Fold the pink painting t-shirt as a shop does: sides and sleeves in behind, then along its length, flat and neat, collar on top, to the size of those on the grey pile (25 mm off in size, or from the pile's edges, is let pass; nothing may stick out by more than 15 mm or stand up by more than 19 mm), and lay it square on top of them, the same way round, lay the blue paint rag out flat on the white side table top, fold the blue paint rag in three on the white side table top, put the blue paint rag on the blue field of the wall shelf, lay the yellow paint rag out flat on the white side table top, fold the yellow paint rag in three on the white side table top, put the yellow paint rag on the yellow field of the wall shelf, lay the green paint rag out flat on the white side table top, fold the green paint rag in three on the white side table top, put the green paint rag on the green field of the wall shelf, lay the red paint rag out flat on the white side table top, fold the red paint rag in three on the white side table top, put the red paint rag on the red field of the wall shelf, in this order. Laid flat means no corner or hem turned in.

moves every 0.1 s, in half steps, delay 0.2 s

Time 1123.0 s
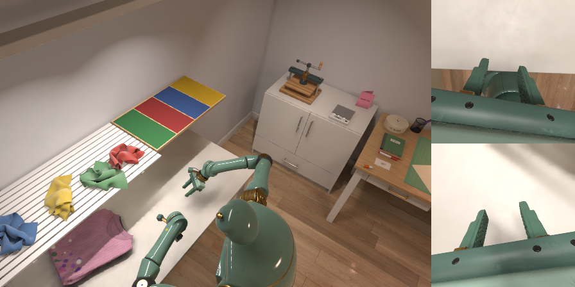C544 R487857512436574479469500595049e594804528 L477843432485598515572500570044e461792355

Re502524496 Le494504501
Re503522498 Le494506501
Re502522499 Le494504501
Re502520499 Le494504501
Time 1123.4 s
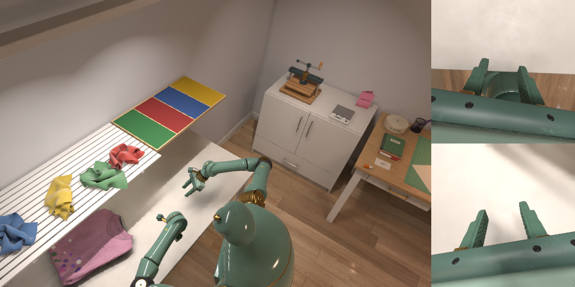C544 R488857512436574479469500595049e594809527 L477843432485598515572500570044e460793356

Re502520499 Le494504501
Re502518499 Le494502501
hold
Re499516498 Le497504502
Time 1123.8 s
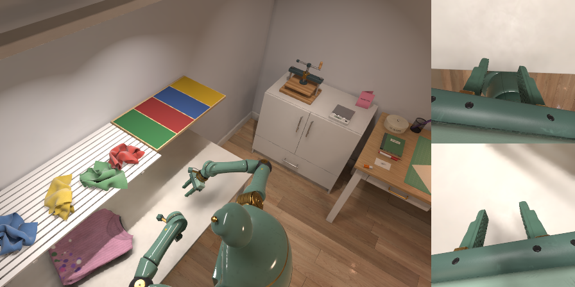C544 R488857512436574479469500595049e595813527 L477843432485598515572500570044e459794356

R502500499e499518498 Le495504503
hold
Re500510500 Le496502500
hold
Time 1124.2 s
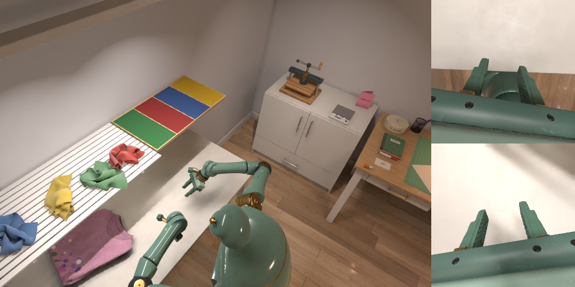C544 R488857512436574479469500595049e595817526 L477843432485598515572500570044e458794357

hold
Re499508498 L500500500
hold
hold
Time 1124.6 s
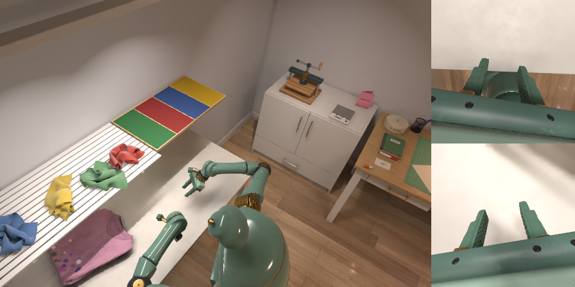C544 R487857512436574479469500595049e595818526 L477843432485598515572500570044e457795357

hold
hold
hold
B503499503
B506499508
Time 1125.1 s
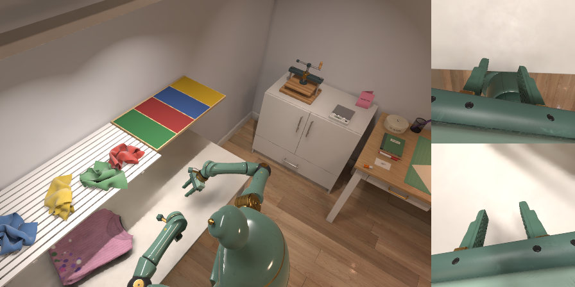C544 R488857512436574479469500595049e595819526 L477843432485598515572500570044e457795357

B510498513
R499500498 B514497518
B517497522
B520496525
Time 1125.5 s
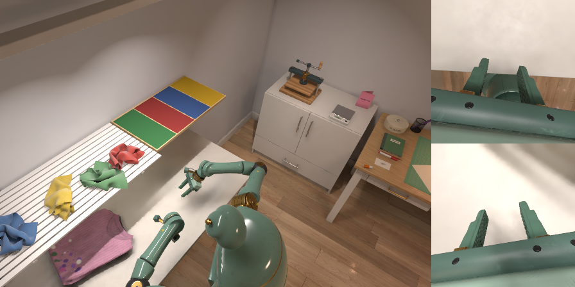C544 R479857511437574477465500594049e586819529 L472843430485598514569500572044e455795355

B522496528
B524496530
B525495532
B526495533
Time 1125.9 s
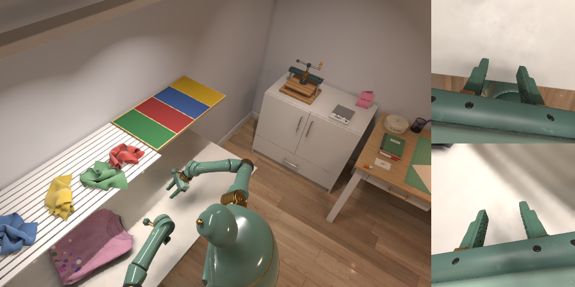C544 R461857506439574472458500591049e565819533 L460843425484598513563500578044e449795349

B526495533
B526495533
B525495532
B523496529
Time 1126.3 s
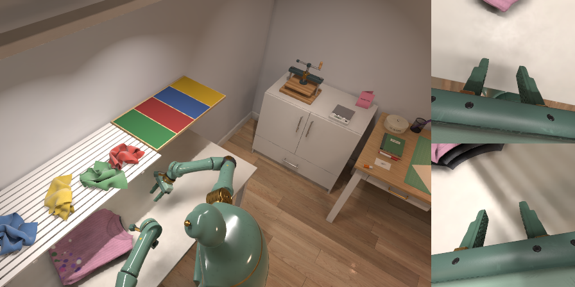C544 R439857499442574466449500586049e540819536 L447843418482598511554500584044e444795341

B522496527
B519496524
B516497521
B513498516
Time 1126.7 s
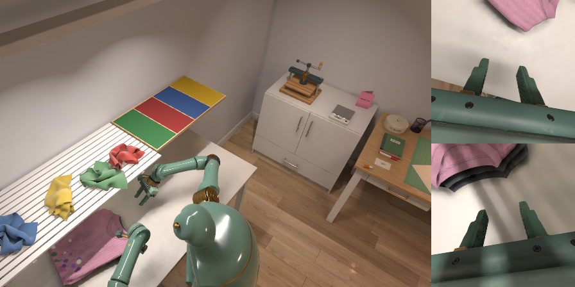C544 R422857492446574461442500581049e520819537 L436843412482598510547500588044e440795335

B509498511
B505499507
hold
hold
